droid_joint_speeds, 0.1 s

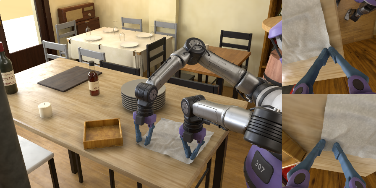R joints -57 147 48 87 121 -64 -7, 565 -228 17, 10 10 -99, -71 70 0, 23. L joints 119 -3 -110 87 -58 73 -55, 413 -75 31, 0 0 -100, -71 71 0, 0. Torso joints 282. Camera 738 739 711, -16 -88 -44, -98 19 -3

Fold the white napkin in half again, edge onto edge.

[-0.01, -0.02, 0.00, -0.04, 0.00, -0.02, -0.05, 0.77, 0.00, 0.00, -0.14, 0.11, -0.01, -0.18, 0.02, 1.00, 0.000]
